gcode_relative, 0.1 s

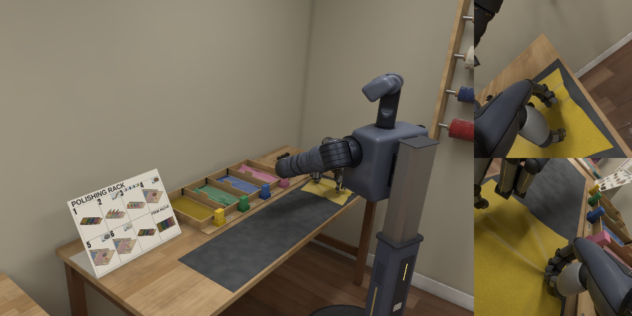R 581 -172 17, 1 1 -100, -34 94 0, 0, tips 18 38 122, 22 52 123, 6 44 123, -10 43 56, -22 42 51. L 406 -180 49, 0 0 -100, -34 94 0, 46, tips 15 -16 124, 24 -77 125, 6 -77 126, -10 -41 66, -21 -39 59. Base. Camera -1022 1304 1009, 80 -47 -38, -50 -87 4

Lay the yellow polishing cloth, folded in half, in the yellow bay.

T2 G91 G1 X5.3 Y-6.7 Z0.4 A0.0 B0.0 C0.0 S45.8
